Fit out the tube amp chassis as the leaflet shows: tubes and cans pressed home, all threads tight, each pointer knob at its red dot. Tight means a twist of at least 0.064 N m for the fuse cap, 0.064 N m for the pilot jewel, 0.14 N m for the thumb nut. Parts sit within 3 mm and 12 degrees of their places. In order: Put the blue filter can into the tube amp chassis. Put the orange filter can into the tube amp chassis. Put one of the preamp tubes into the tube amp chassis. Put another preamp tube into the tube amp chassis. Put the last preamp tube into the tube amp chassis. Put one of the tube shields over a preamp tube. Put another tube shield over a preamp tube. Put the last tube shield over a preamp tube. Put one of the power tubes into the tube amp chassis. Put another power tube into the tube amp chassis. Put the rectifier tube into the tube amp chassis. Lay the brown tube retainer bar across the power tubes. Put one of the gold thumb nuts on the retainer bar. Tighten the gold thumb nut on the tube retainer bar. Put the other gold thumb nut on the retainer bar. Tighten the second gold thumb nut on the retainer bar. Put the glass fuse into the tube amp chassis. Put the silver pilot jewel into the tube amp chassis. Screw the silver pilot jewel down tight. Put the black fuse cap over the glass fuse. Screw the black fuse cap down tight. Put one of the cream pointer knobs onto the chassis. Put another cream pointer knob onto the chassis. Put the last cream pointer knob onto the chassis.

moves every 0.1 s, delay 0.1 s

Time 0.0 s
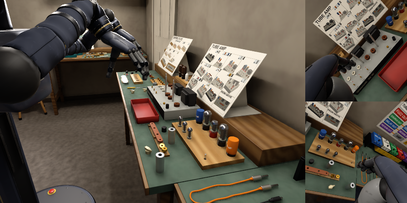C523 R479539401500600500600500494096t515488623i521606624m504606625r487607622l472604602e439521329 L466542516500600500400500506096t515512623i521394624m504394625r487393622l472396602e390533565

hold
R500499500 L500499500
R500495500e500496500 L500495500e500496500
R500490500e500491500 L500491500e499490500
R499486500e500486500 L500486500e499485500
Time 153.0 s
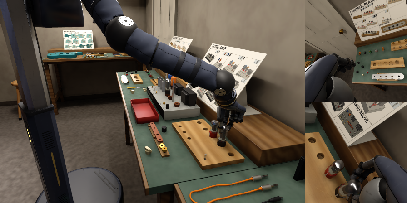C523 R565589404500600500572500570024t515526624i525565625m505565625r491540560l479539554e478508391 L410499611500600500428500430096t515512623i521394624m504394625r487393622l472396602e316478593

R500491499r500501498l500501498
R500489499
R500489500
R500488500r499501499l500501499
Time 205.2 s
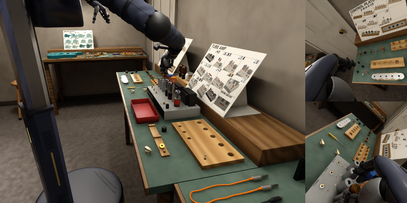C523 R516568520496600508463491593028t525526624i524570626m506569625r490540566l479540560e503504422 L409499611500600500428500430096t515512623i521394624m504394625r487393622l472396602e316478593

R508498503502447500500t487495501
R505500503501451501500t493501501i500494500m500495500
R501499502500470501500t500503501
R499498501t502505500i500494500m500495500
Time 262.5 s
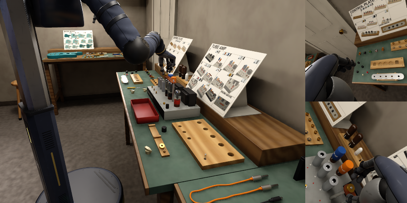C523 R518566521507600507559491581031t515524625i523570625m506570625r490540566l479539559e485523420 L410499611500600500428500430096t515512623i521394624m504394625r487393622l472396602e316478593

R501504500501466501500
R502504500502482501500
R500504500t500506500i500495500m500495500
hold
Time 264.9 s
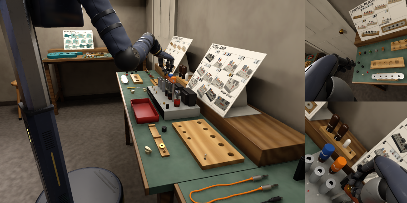C523 R518567521509599505588489547001t511540622i524553624m509559625r490541557l479541552e476531428 L409499611500600500428500430096t515512623i521394624m504394625r487393622l472396602e316478593

R500505500499521500500e487510522
R500505500499521501500m496484492r500501499e489508523
R500505499500517501500t510523490i497491496m496485493r500501500l500500501
R500505499500509501500t509510496i499501499m497494496r500500502
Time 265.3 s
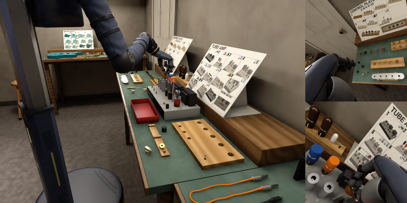C523 R518567522511599502597489520000t506541622i523552623m508559625r490542556l478542551e470535437 L409499611500600500428500430096t515512623i521394624m504394625r487393622l472396602e316478593

Rt508491502i501512501m500506499r500498506l501498505
Rt506482503i502516502m500511500r500497506l501498507
R501504498499501500500t507480504i502517503m499511501r500499507l501498506
R500504500t509478503i499510501m499507501l500499504
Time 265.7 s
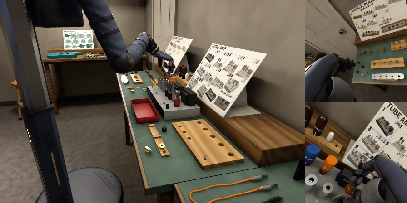C523 R518567521511599502598489516012t509538621i525564625m507566625r490540562l479540557e469536439 L409499611500600500428500430096t515512623i521394624m504394625r487393622l472396602e316478593

Rt510478503i499504500r500500502l500500502
Rt505493501r500500501l500500501
Rt499503500m500499500
Rt497506500i500499500
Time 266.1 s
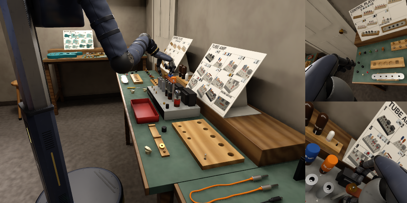C523 R518568522510599501598490515038t518517625i524570625m506571625r490540565l478539559e469536439 L410499611500600500428500430096t515512623i521394624m504394625r487393622l472396602e316478593

hold
Rt499503500
hold
hold
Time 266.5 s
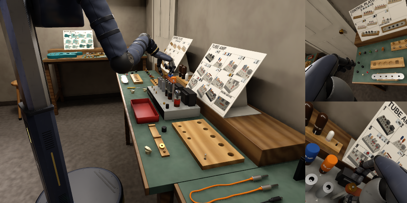C523 R518568521510599501598490515031t515523625i524569625m506570625r490540566l478539559e469536439 L410499611500600500428500430096t515512623i521394624m504394625r487393622l472396602e316478593

hold
hold
hold
R500496500
R500486500
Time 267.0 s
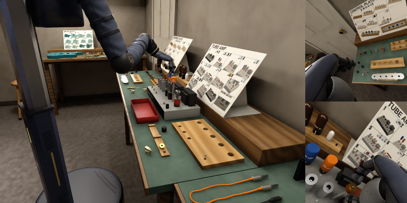C523 R518568521510599501598490515030t515524625i524569625m506570625r490540566l478539559e469536439 L410499611500600500428500430096t515512623i521394624m504394625r487393622l472396602e316478593

R500483500
R500490500
hold
hold
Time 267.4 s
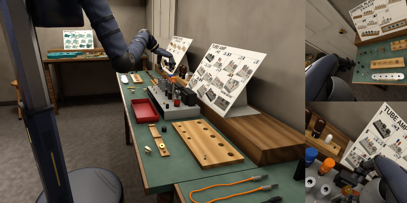C523 R518563521510599501598490515030t515524625i524569625m506570625r490540566l478539559e470536440 L410499611500600500428500430096t515512623i521394624m504394625r487393622l472396602e316478593

hold
R500503500500484500500
R500506499500467500500
R501508497501459500500e527478453
R501508497501461501500e529473459
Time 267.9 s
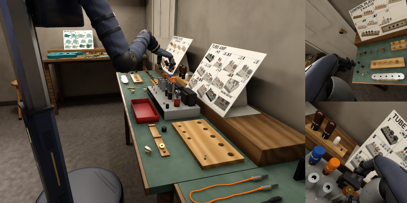C523 R518564522510599503592490537030t515524625i524569625m506570625r490540566l478539559e473534433 L409499612500600500428500430096t515512623i521394624m504394625r487393622l472396602e316478593

R501508498501475501500e518482475
R500508500t500505500i500497500m500496500e505494490
R499506501i500496500
Rt500505500i500496500m500495500
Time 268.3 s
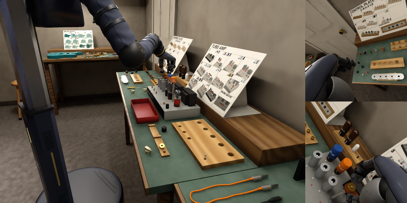C523 R518568521507599507572490568029t515525625i524569625m506569625r490540566l478539559e481527422 L410499611500600500428500430096t515512623i521394624m504394625r487393622l472396602e316478593

Rt500505500i500496500m500495500
Rt500505500i500496500m500495500
Rt500505500i500496500m500495500
Rt500501499i500496500m500495500
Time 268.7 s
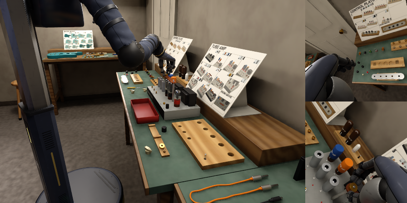C523 R518568521507599507573490568017t515530625i524564625m506562625r490540566l478539559e480527422 L409499611500600500428500430096t515512623i521394624m504394625r487393622l472396602e316478593

Ri500496500m501500500
R500501500500501500500t499500499i500495500
R500500500500508500500t500508498i499498499m500496498
R499500500500515500500t501520494i498494497m499490496r500500498l501500498
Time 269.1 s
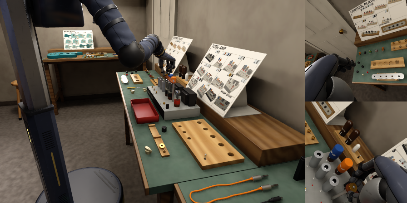C523 R518568521507599507573490568015t516530624i524560626m507561625r490540566l478539559e480527422 L410499611500600500428500430096t515512623i521394624m504394625r487393622l472396602e316478593

R499500500500519500500t503527491i498491496m499487495r500500497
R500500500499520499500t503524491i498490496l501500497
R501500500499520499500i498489496r500500497
R501499501500520500500t506526490i498488496m499485493r500500497l501500497
